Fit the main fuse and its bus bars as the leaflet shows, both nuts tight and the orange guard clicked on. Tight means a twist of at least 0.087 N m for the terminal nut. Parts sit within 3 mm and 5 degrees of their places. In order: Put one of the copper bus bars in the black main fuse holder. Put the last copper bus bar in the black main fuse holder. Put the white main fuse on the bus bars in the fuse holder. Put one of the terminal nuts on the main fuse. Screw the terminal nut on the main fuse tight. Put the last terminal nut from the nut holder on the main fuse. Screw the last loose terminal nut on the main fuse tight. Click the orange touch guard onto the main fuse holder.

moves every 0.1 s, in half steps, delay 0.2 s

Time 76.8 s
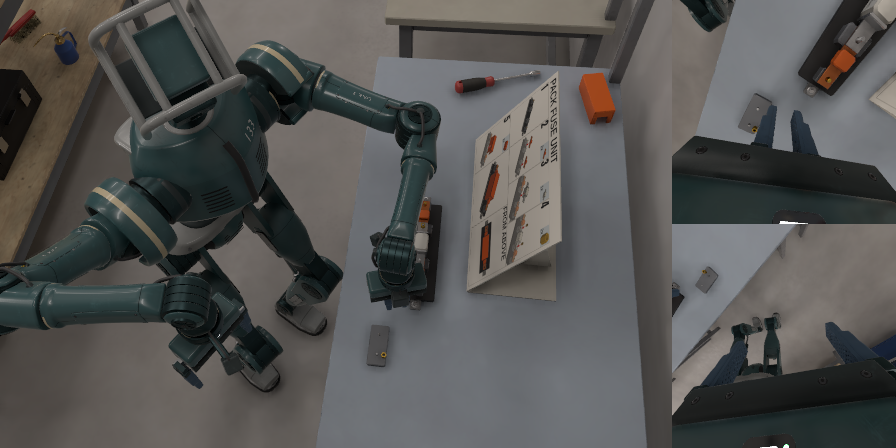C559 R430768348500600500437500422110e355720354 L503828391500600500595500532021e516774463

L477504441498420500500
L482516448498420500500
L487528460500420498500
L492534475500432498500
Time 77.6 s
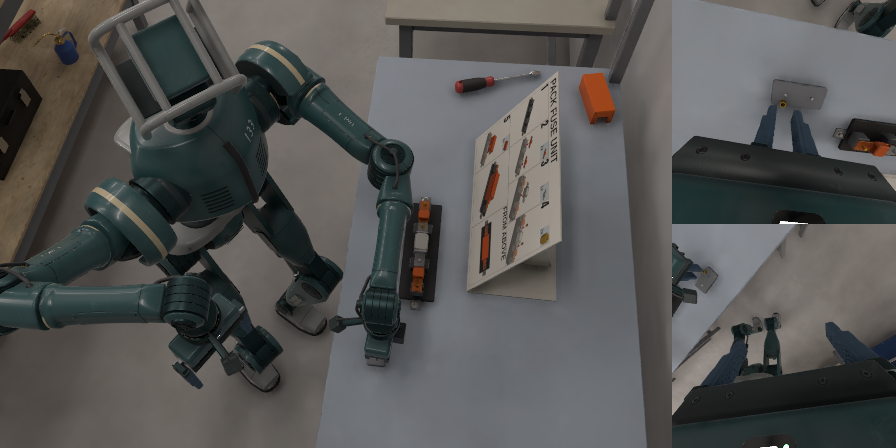C559 R430768347500600500437500422110e355720354 L496836373500600500516500599021e504778447

hold
L500520500500502500500
L502538500500504500500
L502538500
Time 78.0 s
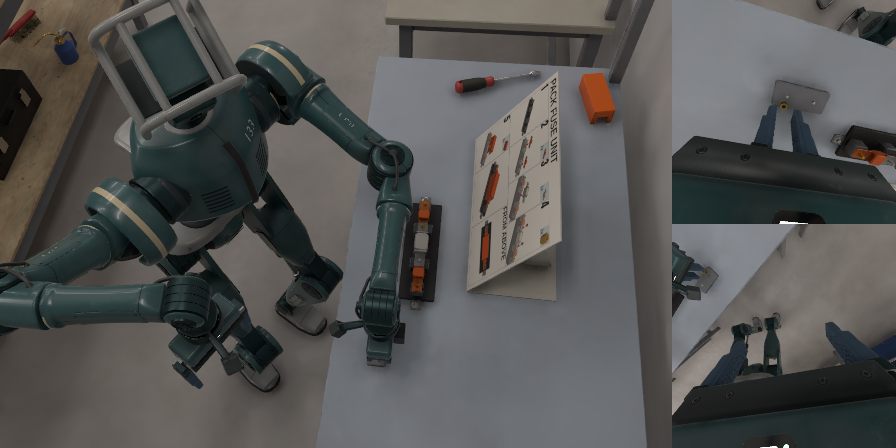C559 R430768348500600500437500422110e355720354 L496838372500600500515500599021e504779447

L500526498
L500514500
hold
hold
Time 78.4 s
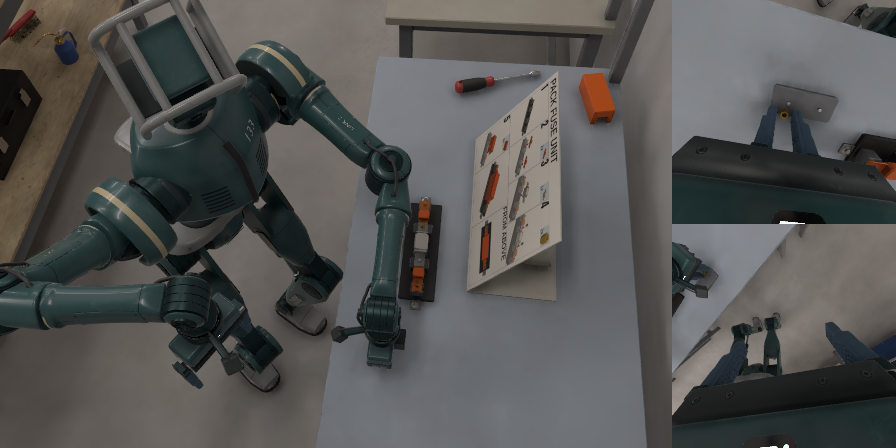C559 R430768347500600500437500422110e355720354 L496844372500600500516500599021e503782447

hold
L500500500500500500478
L500502498
hold
hold
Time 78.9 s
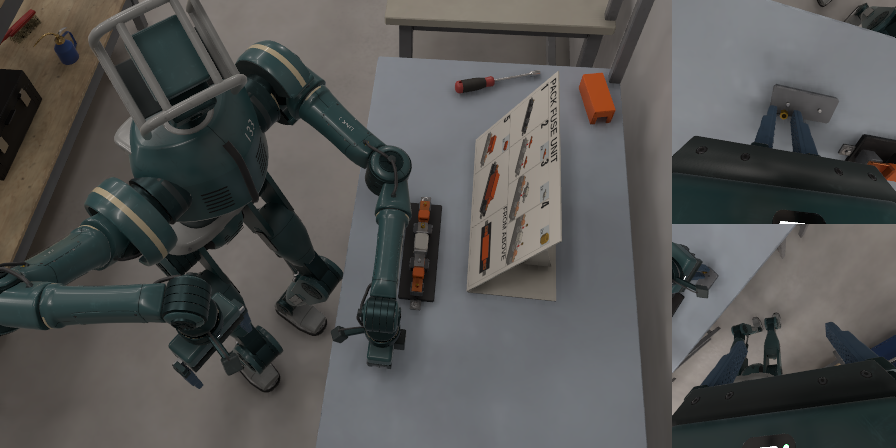C559 R430768348500600500437500422110e355720354 L497844372500600500516500599012e503782447

L500500500
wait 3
L498478500500496500500
L498452501500486500500
L506430518500468500500
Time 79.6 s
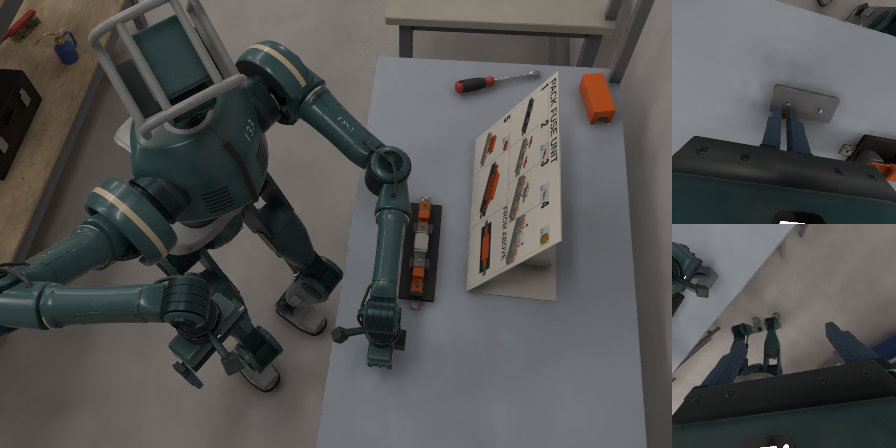C559 R430768347500600500437500422110e355720354 L496844372500600500516500599009e503781447

L515424539500452500500
L530452571500448502500
L542484600501448502500
L545500614501448502500
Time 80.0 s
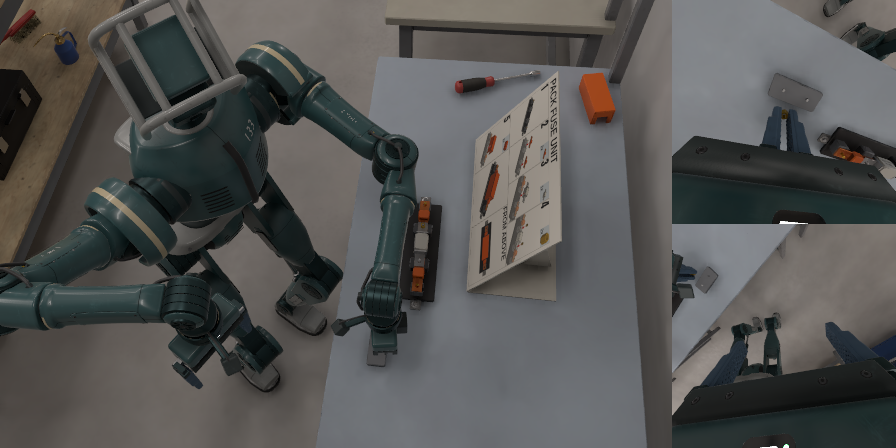C559 R430768347500600500437500422110e355720354 L499829378501600499488501599009e511776456

L545504614502448500500
L542504609502450500500
L539504604502452500500
L534506590502458500500
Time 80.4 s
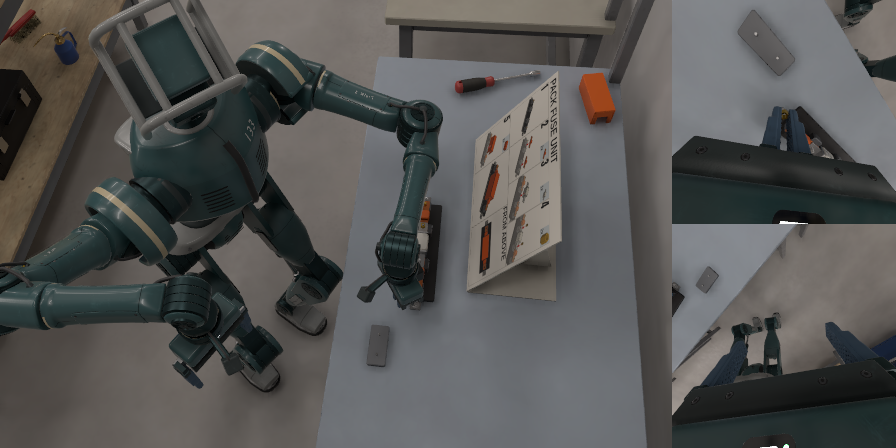C559 R430768348500600500437501422110e355720354 L509829403501600499450501587009e523777480

L530510573501462502500
L518518545501472502500
L507524520502480500500
L501518504
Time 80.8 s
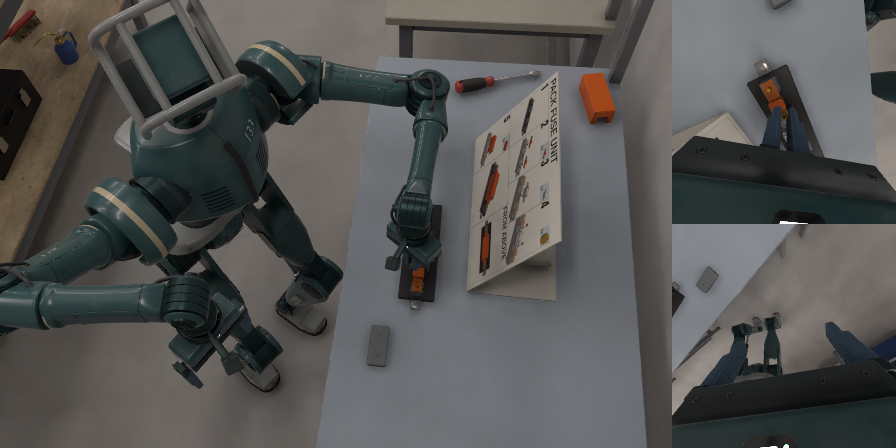C559 R430768348500600500437500422110e355720354 L516830421500600500426500567009e526779496

hold
L500500500
hold
L502500500
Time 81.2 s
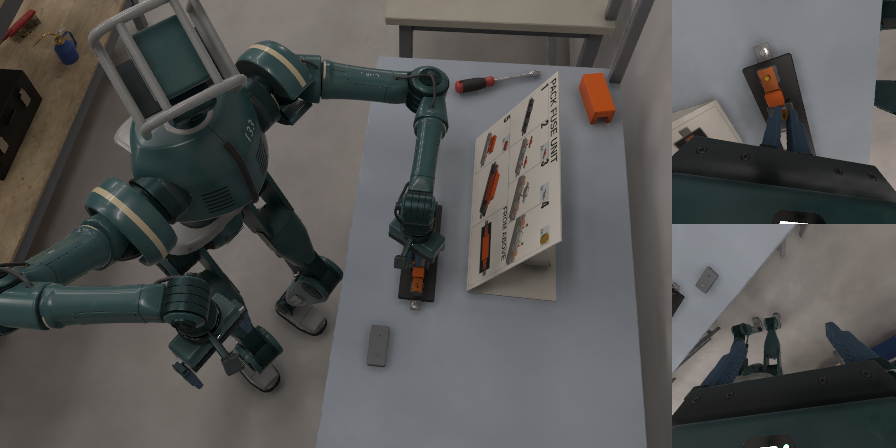C559 R430768348500600500437500422110e355720354 L516833422500600500422500563009e525780496

L509504506
L513506513
L513510513498498500500
L508510508
L503506503
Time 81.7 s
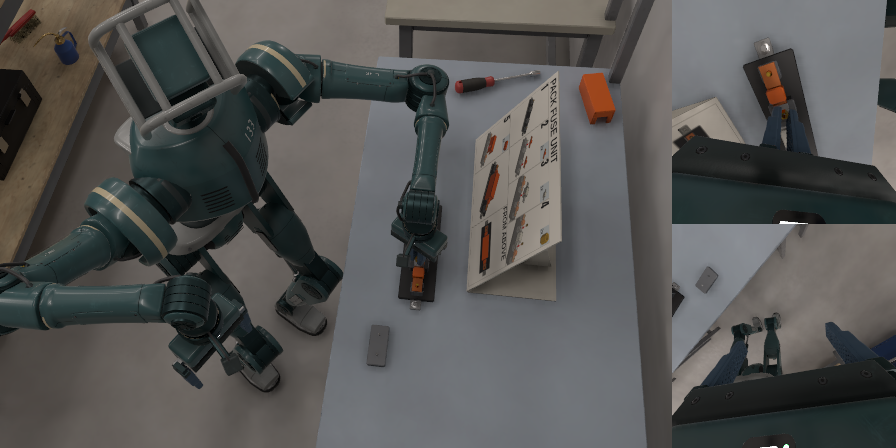C559 R430768347500600500437500422110e355720354 L518834424500600500422500563009e525780499

hold
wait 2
L500502500
L500508502
L500512502
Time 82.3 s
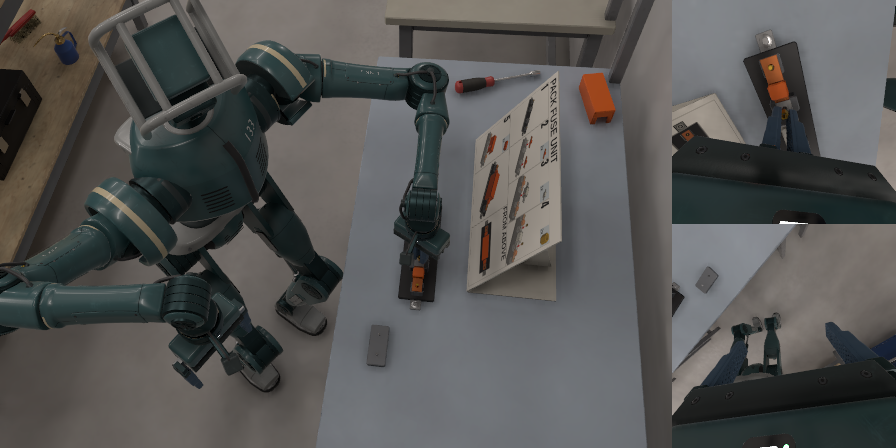C559 R430768347500600500437500422110e355720354 L519835424500600500422501562009e525780500

L500512500
L502508500
hold
hold
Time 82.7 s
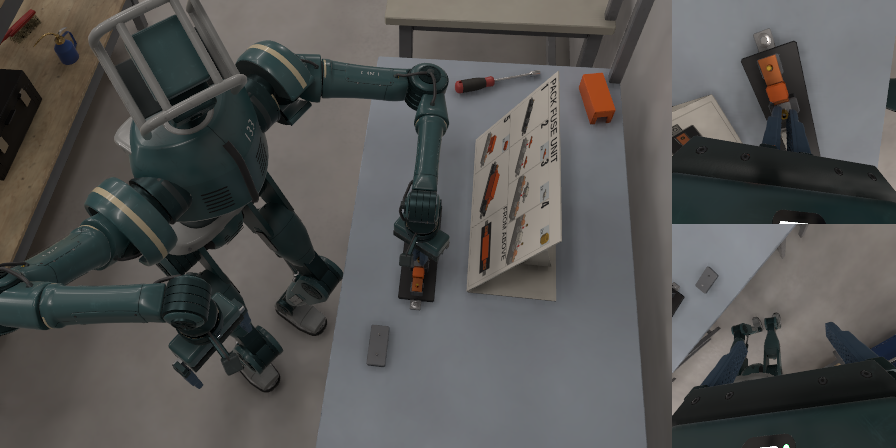C559 R430768348500600500437500422110e355720354 L519837424500600500422500562009e525781500

L502504500502548500500
L502504500500598500500
L500504500500612500500
L500504500500614498500
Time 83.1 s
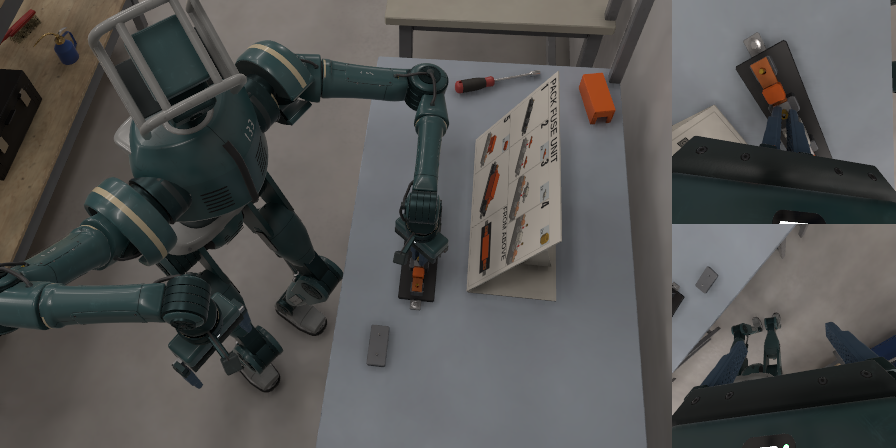C559 R430768348500600500437500422110e355720354 L519837424500600500449500586009e525781500

L500504500500616498500
L500504500500614500500
L500504500500614500500
L500502500500614500500
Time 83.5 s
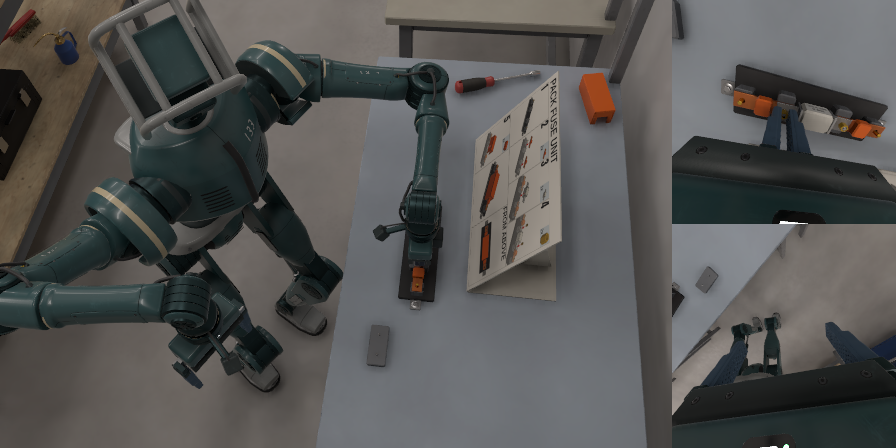C559 R430768347500600500437500422110e355720354 L519837424500600500533500594009e526780499

L500502500500614500500e501488496
L500502500500616500500
L500502500500612500500
L500502500500612500500
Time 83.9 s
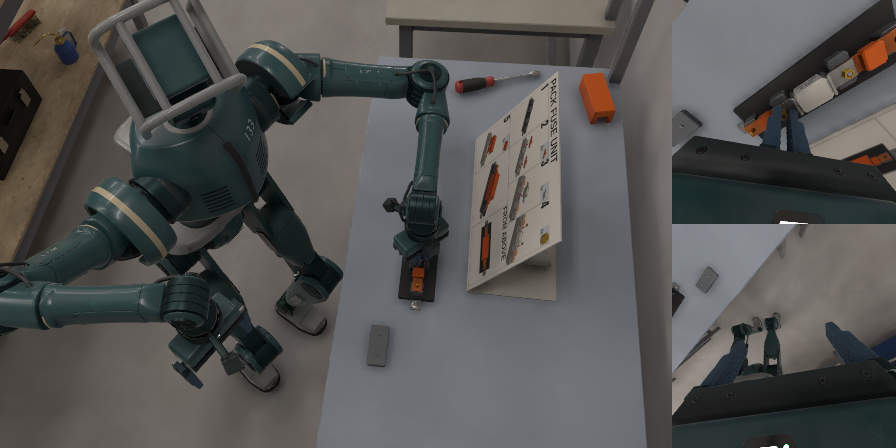C559 R430768347500600500437500422110e355720354 L519837424500600500594500535009e526778499

L500502500500616500500
L500502500500614500500
L500502500500614500500
L502502500500612500500
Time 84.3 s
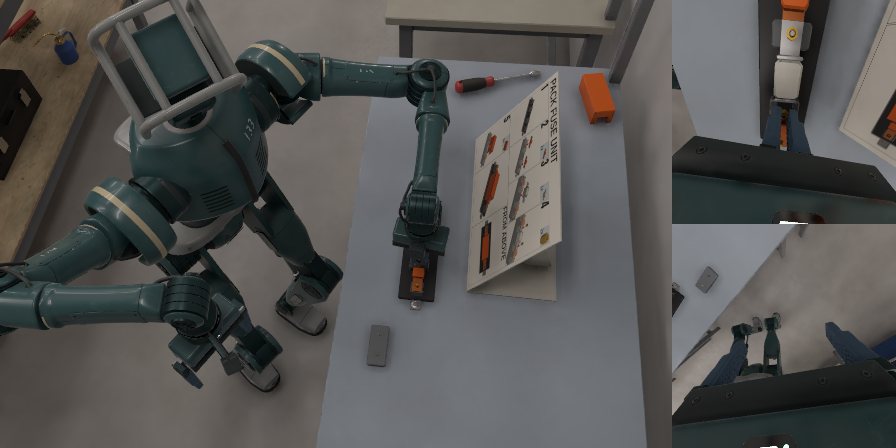C559 R430768348500600500437500422110e355720354 L519837424500600500587500451009e526777499

L502502500500614500500e501490502
L502504500500612500500
L502504500500612498500
L502504500500614500500
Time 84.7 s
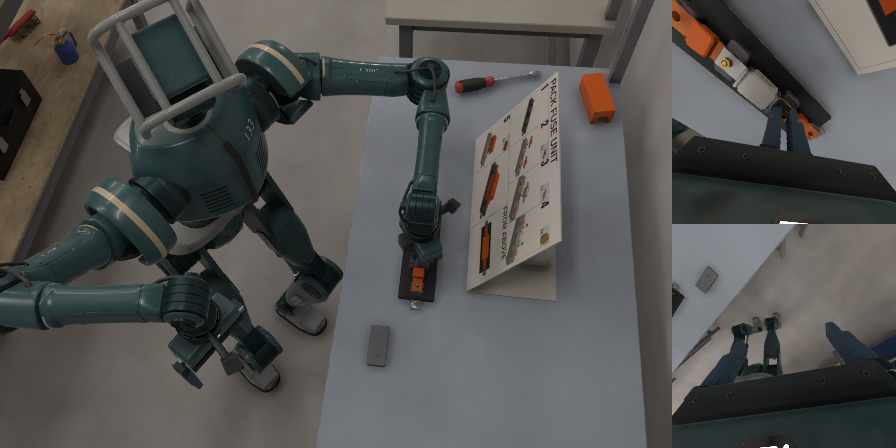C559 R430768348500600500437500422110e355720354 L518837424499600500519500402009e526775499

L502502500500616500500
L504502501500614500500
L502504500500612500500
L502504499500604498500e501488496
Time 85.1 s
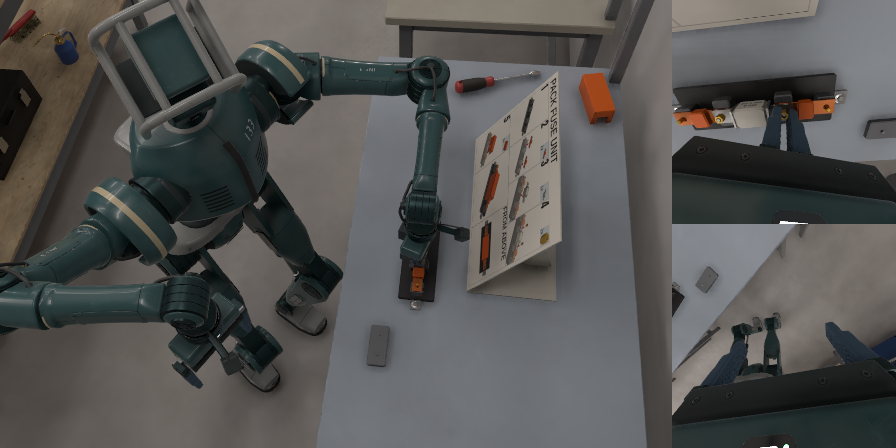C559 R430768348500600500437500422110e355720354 L519837424500600500436500423009e526775499

L502504499500566500500
hold
hold
hold
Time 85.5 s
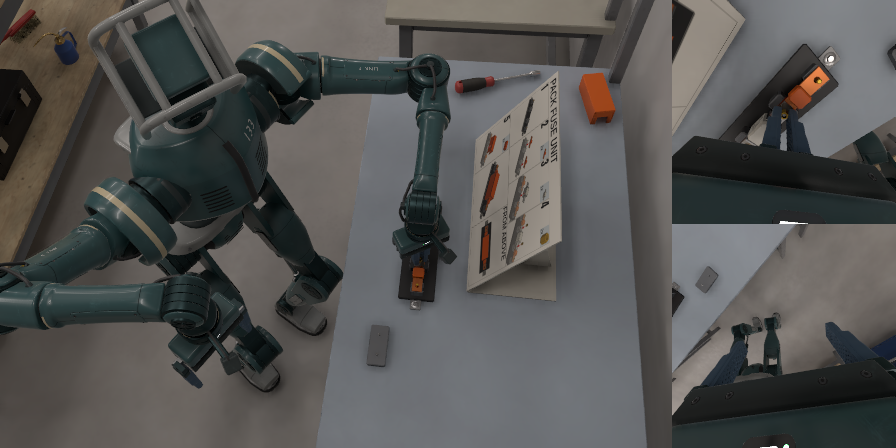C559 R430768348500600500437500422110e355720354 L519837424500600500407500464009e526773499

L500500500500500500500
hold
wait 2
L500500500500500500515
L500500500500500500505
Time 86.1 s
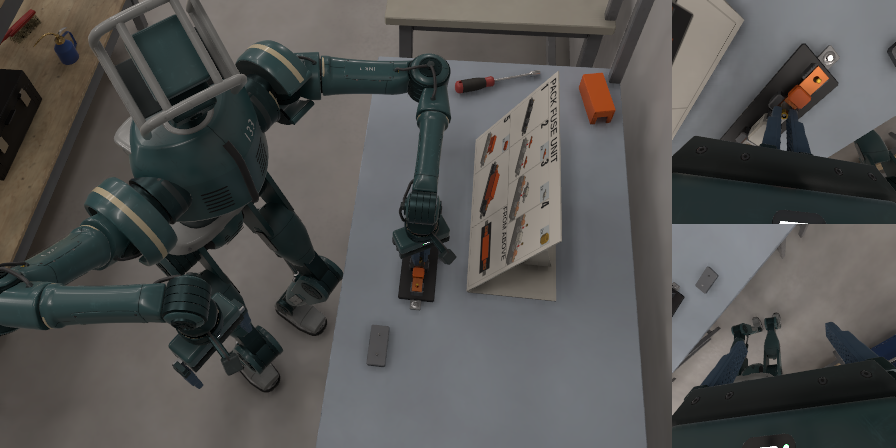C559 R430768347500600500437500422110e355720354 L519837424500600500407500464009e526773499

hold
hold
L500496498
L502486499
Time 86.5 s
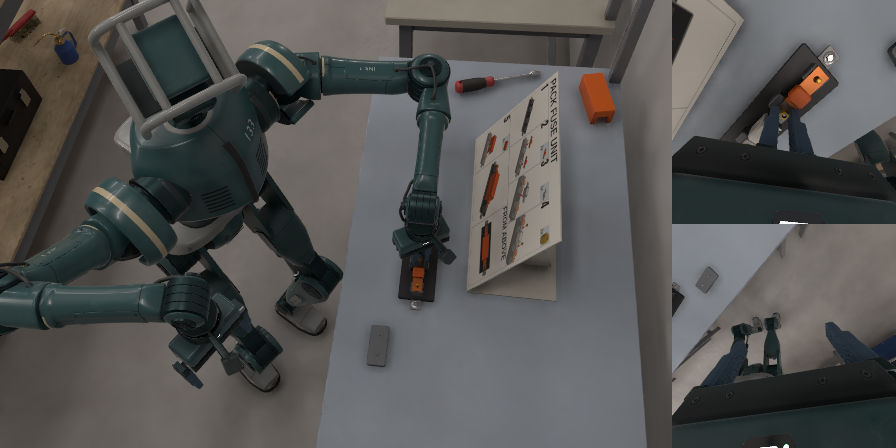C559 R430768347500600500437500422110e355720354 L519837424500600500407500464014e526773499

L502480499498480500500
L502488500500436498500
L500498500500402500500
L500502500500388500500
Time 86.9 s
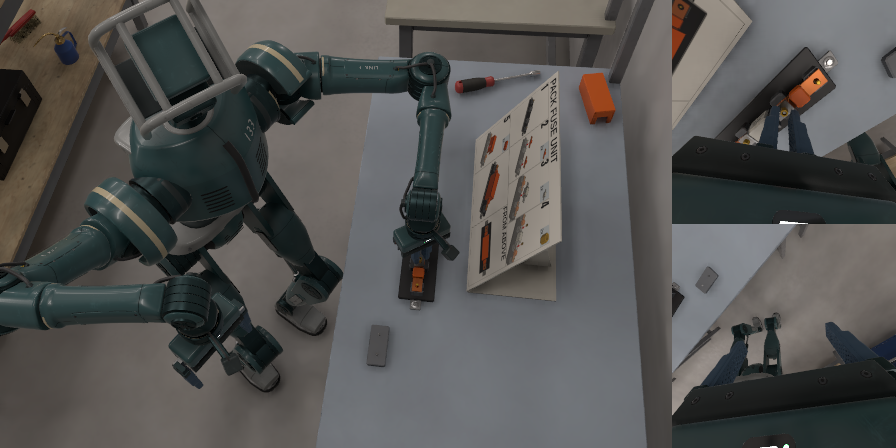C559 R430768348500600500437500422110e355720354 L519834424500600500417500444014e526772499

L500502500500386500500
L500502500500386500500
L500502500500386500500e500500500
L500500500500388500500
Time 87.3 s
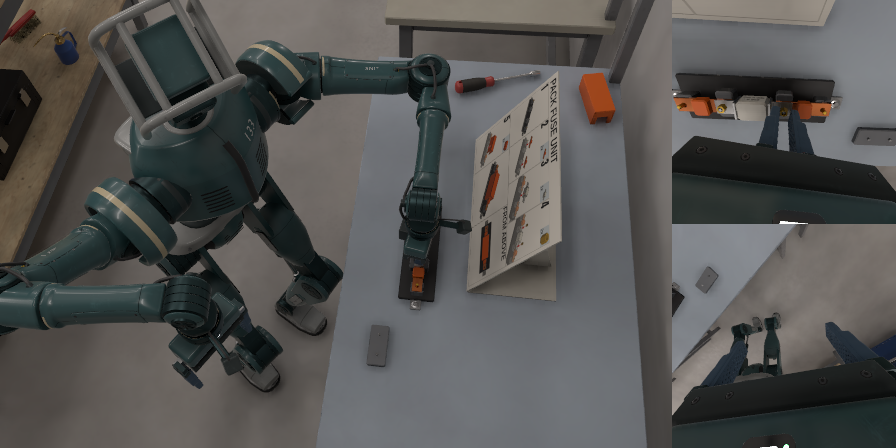C559 R430768347500600500437500422110e355720354 L519835424500600500489500401014e526774499

L500500500500388500500
L500500502500386500500
L500500502500386500500
L500500500500386500500e500502500
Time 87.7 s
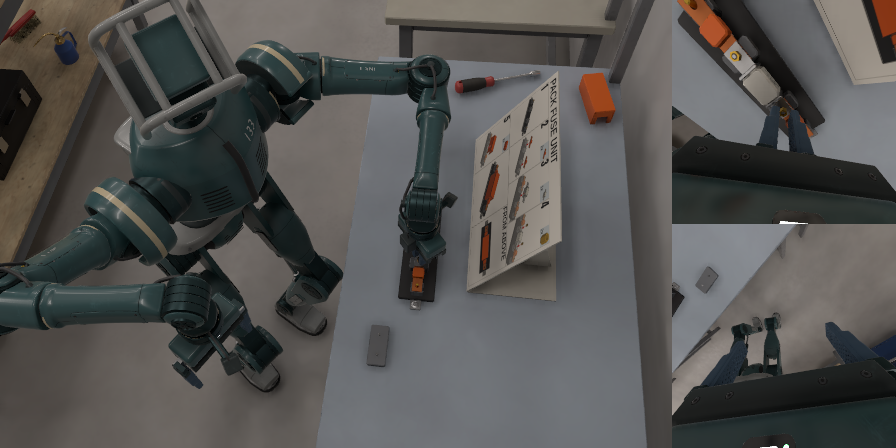C559 R430768347500600500437500422110e355720354 L519835425500600500568500427014e526774499

L500502500500386500500
L500500500500386500500
L500500500500386500500
L500500500500386500500
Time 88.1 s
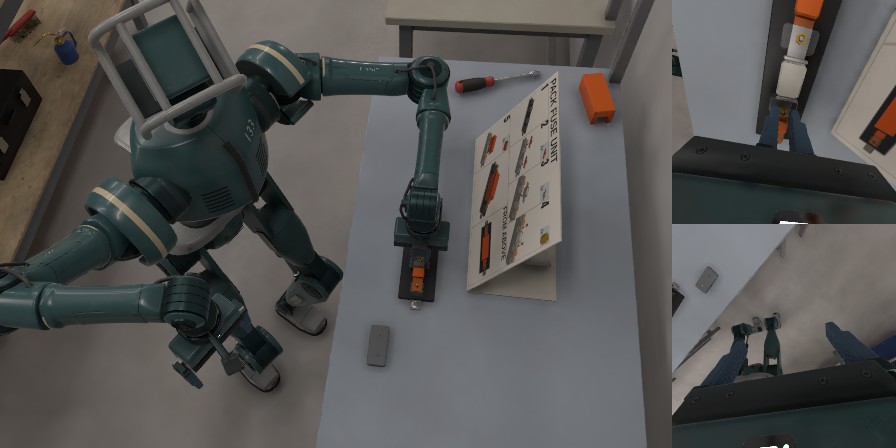C559 R430768347500600500437500422110e355720354 L519835425500600500600500505014e526775499

L500500500500386498500e500498500
L500500500500386498500
L499500498500386500500
L498502500500388500500
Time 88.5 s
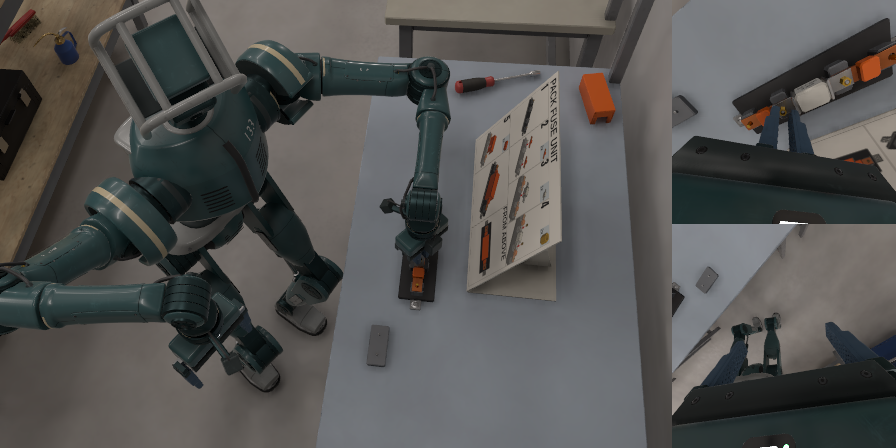C559 R430768347500600500437500422110e355720354 L519835425500600500559500580014e526776499

L500500500500386500500
L500500500500386500500
L500500500500388500500e500502500
L500500498500386500500
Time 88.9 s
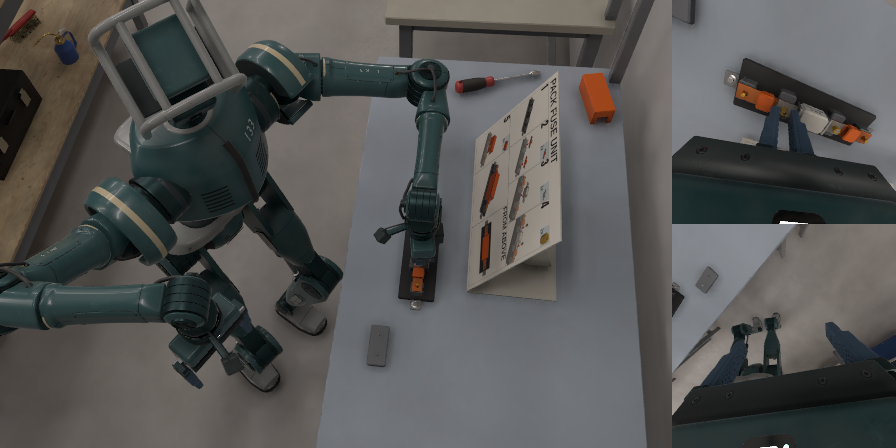C559 R430768347500600500437500422110e355720354 L519835424500600500477500597014e526778499

L500502498500406500500
L498512500500450500500
L498518501500486500500
L500510502500498500500
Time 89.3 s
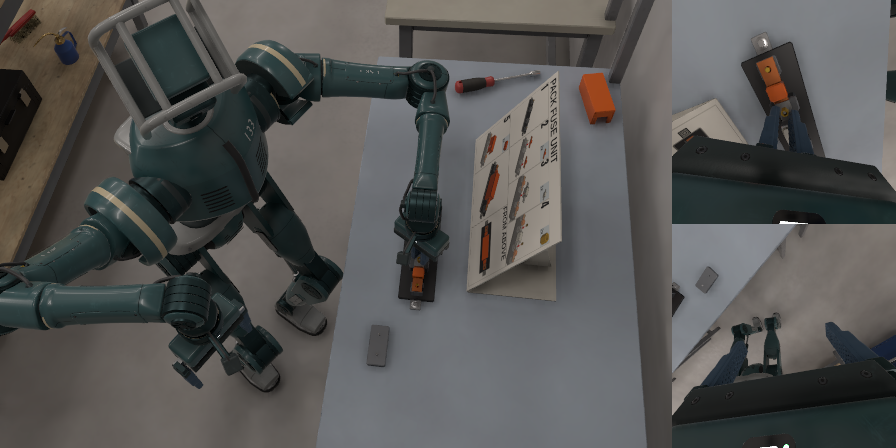C559 R430768347500600500437500422110e355720354 L519836424500600500422500563014e526779499

L500502502500500500486
L500498500
hold
hold
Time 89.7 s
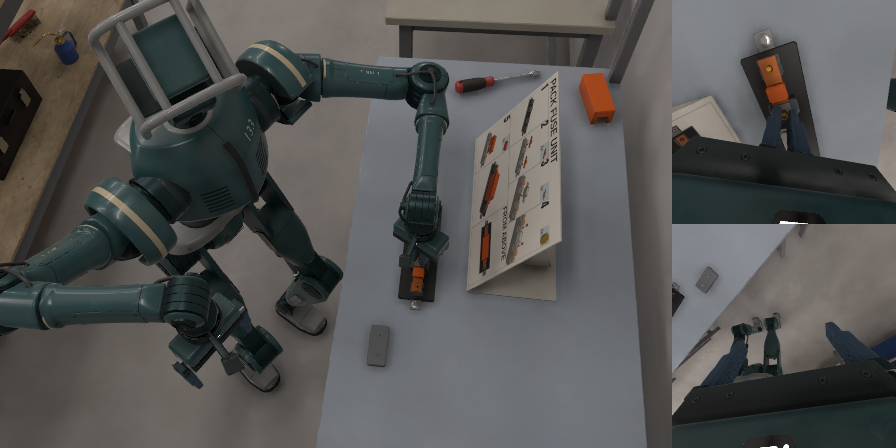C559 R430768347500600500437500422110e355720354 L518837424500600500422500562009e526780499

L500500500500518500500
L498500500500562500500
L498500500500600500500
L498502500500614500500e502488500
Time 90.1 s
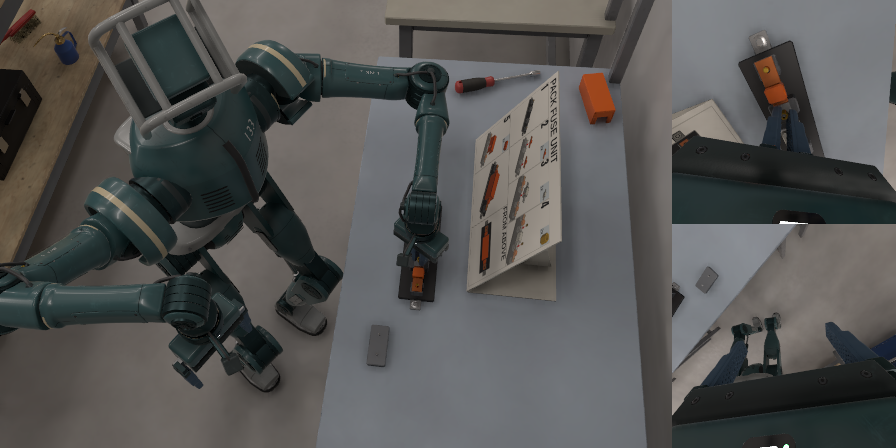C559 R430768347500600500437500422110e355720354 L518837424500600500437500577009e526779499

L500500500500612500500
L500500500500612500500
L500500500500614500500
L500500500500612500500
